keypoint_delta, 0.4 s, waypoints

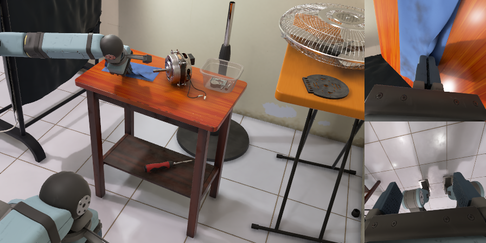R -150 642 424, 0 100 0, -37 0 -93, 94. L -154 707 1251, 19 79 59, -24 62 -75, 2. Camera 1312, 4 59 80, 100 -7 0

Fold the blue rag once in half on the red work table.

R500500500 L500500496497507491503493509
